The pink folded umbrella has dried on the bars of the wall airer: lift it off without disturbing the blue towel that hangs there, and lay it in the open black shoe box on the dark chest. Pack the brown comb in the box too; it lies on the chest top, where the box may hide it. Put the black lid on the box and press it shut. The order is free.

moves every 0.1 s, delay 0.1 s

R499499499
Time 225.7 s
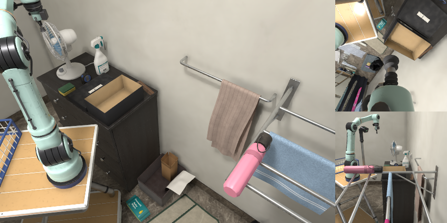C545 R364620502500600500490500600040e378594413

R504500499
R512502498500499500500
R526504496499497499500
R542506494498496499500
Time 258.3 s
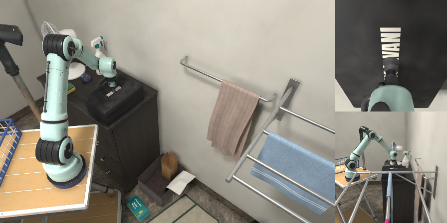C545 R420732526500600500410500544000e395618463

hold
hold
hold
R499500500
R499502500
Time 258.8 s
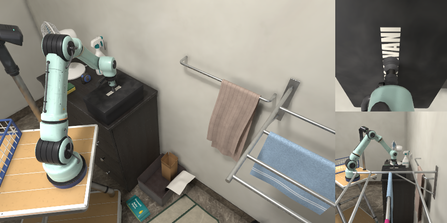C545 R420731526500600500410499544000e395618462

R499503500
R499503499
R500502499
R500502499500500500530
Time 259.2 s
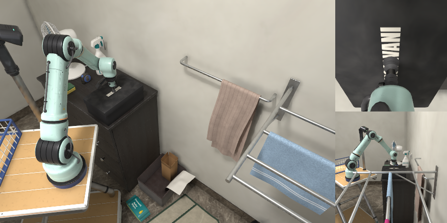C545 R420732526500600500410500544000e394618463

hold
hold
hold
hold
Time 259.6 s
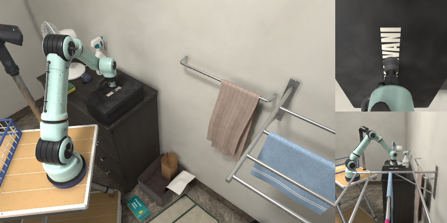C545 R420733526500600500410500544040e394618463

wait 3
R499499499
R499492499
R499482498
R498465496
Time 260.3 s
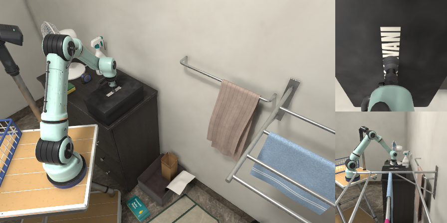C545 R420730526500600500410500544040e394617461

R495450494
R491445490
R489449487
R491462488
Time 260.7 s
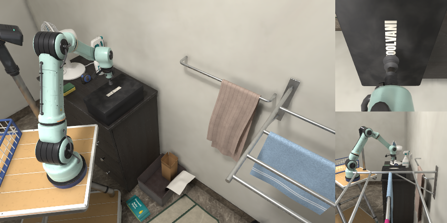C545 R418709523500600501410500543040e392607447

R494477492
R497489496
hold
hold
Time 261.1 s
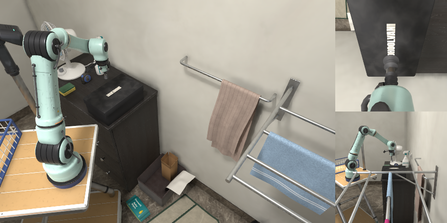C545 R416701520500600500410500544040e391604443

hold
R499499499
hold
hold
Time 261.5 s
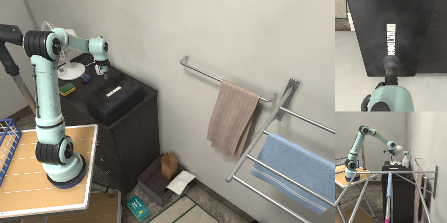C545 R416701520500600500410500544040e391604443

hold
hold
hold
hold
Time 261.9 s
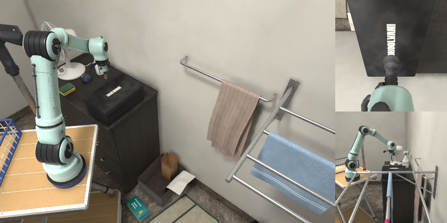C545 R416701520500600500410500544040e391604443

done
